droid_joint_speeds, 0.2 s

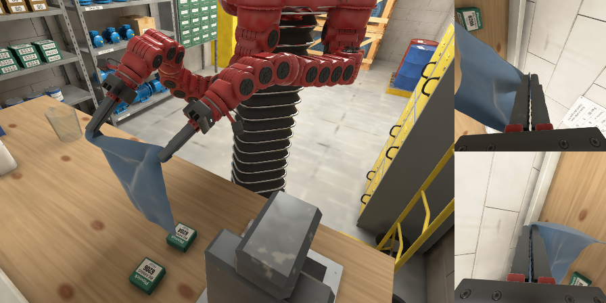R joints 57 17 30 30 65 -34 -81, 406 -688 1253, 47 -64 -61, -59 29 -75, 3. L joints -18 32 -25 3 -4 -14 -56, 550 -514 1251, 40 -77 -49, 58 -20 79, 2. Torso joints 798. Camera 976 -476 1583, -77 19 -62, 22 98 2

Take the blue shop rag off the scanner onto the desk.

[0.16, -0.07, -0.19, -0.10, -0.51, 0.06, -0.64, 0.96, -1.04, -0.06, 0.53, -0.13, -0.25, 0.28, -0.05, 0.96, 0.064]
